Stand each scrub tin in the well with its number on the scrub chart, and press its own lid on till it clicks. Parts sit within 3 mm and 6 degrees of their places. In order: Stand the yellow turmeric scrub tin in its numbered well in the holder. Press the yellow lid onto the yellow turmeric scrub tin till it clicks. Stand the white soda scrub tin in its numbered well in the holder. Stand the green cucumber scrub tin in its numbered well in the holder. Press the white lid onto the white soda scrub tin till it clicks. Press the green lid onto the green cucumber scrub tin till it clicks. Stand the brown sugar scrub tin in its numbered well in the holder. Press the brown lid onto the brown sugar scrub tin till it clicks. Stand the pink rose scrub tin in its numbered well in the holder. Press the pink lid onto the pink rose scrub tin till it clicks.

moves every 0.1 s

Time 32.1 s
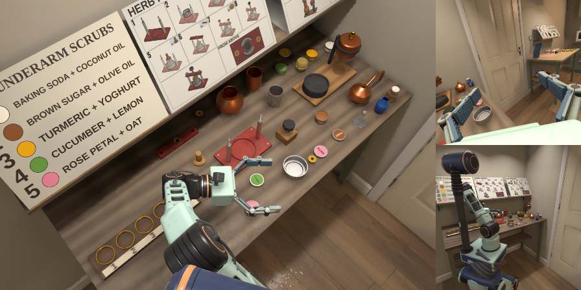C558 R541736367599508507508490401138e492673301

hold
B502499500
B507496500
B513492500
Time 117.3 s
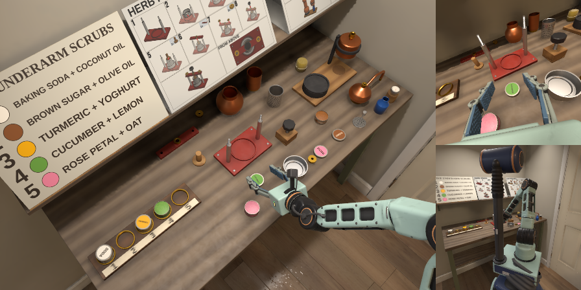C558 R538772393460557572587500548076e613666311

R498508503
R496516507
R496524508
R497527506
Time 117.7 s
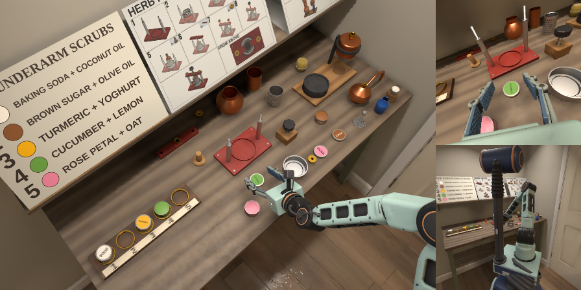C558 R537780396460557572587500548076e612671317

R498523503
R500515501500500500464
R501507500
R500503500
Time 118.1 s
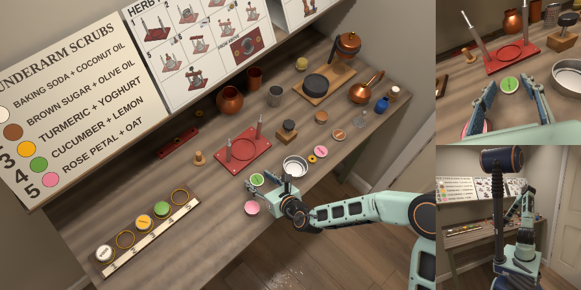C558 R537786396460557572587500548059e612677323

hold
hold
hold
hold
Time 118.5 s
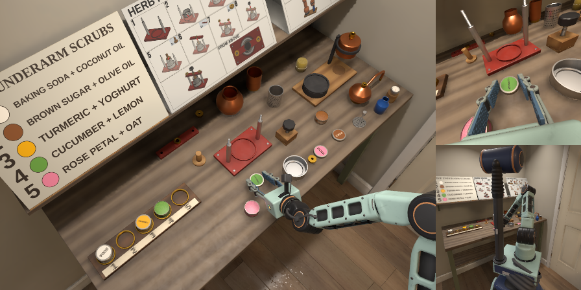C558 R537786396460557572587500548051e612677323

hold
R500499500
R500493500
R500486500
R497478499
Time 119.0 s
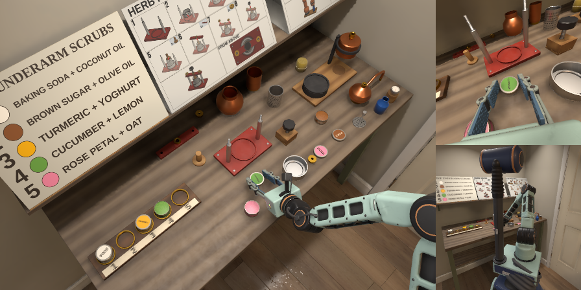C558 R537783396460557572587500549051e612675321

R494474498
R491477496
R491485496
R494494498
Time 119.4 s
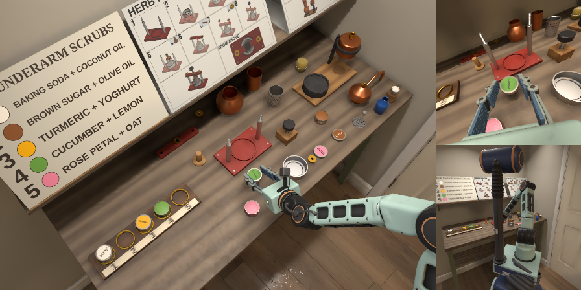C558 R533774395460557572588500548051e609668314

hold
R500500500
R500500500
R499500499
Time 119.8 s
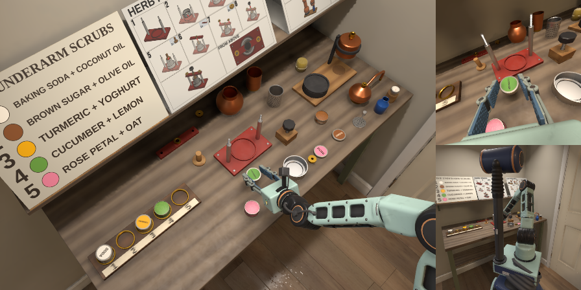C558 R533773395460557572587500548051e609668313

R492499497500498500500
R482498494500496500500
R470497489500494500500
R460496485501492500500
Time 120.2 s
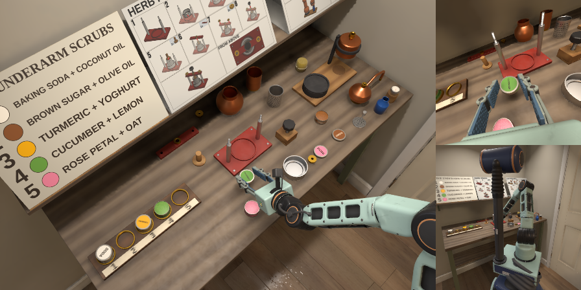C558 R525772392456557569585501553051e607668314

R455495484501491500500
R454495483500490500500
R454494483500490500500
R453493483500490500500
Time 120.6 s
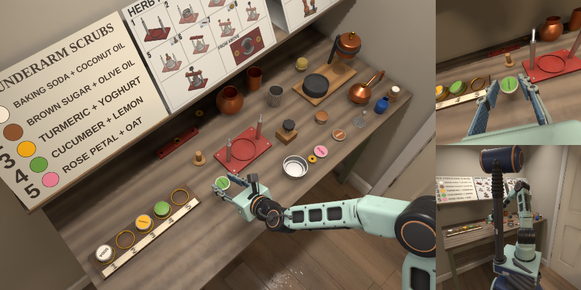C558 R505770385447557563576500565051e599670314

R454493483500490500500
R454493483500490501500
R453493483500490501500
R454495483500490500500
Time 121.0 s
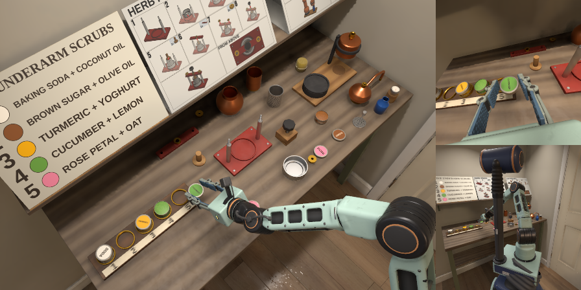C558 R484767377438557554566500575051e590672314

R454498483500490500500
R456501484500490500500
R462503486500491501500
R470503489500494501500
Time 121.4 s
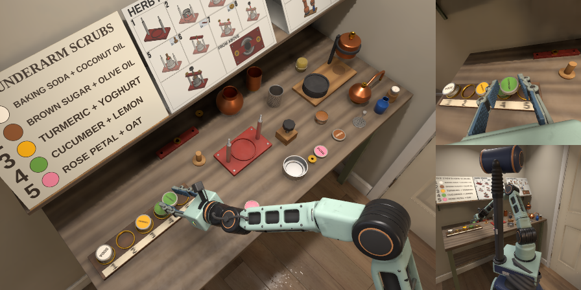C558 R465767371431557545554500584051e580676315

R481503493500496500500
R490502495500497500500
R496501498
R499500500
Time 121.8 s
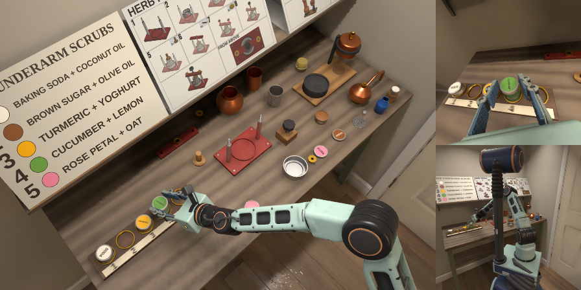C558 R459768368429557541550500586051e577679316

hold
hold
hold
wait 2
R500506501498500497500
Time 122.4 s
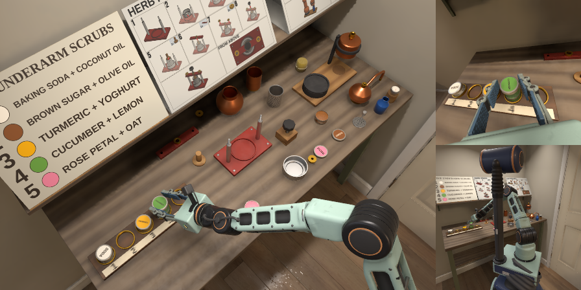C558 R460769368429558541550500586051e577679316

R499510501497500495500
R498512501498500496500
R499514501498501497500
R500512501
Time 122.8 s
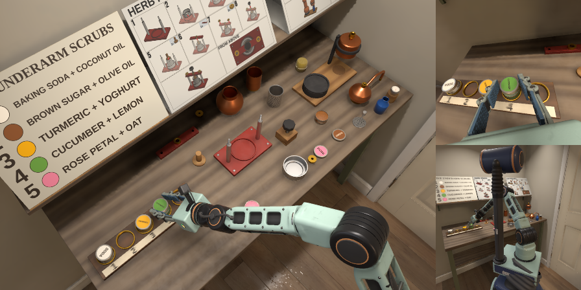C558 R459774369433563539551501586051e571679312

R501508500500500499500
hold
R502501498
R503501498
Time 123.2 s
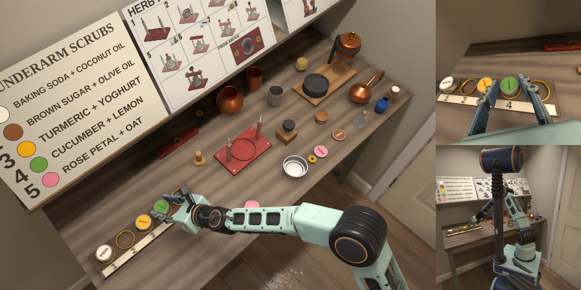C558 R460776368433563539550500586051e571679313

R502501499500500501500
R502503500501500502500
R502503500502500504500
R501504500502500504500
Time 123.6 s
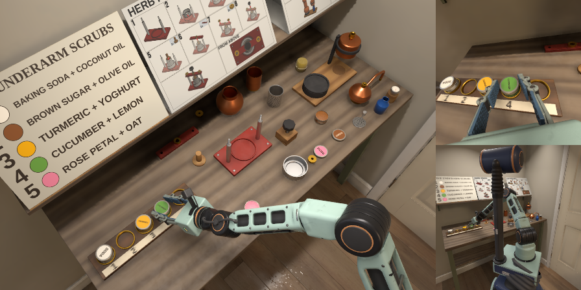C558 R460776368430559541551500586051e575682318

R500504500502500503500
R500505500
R500506501
hold
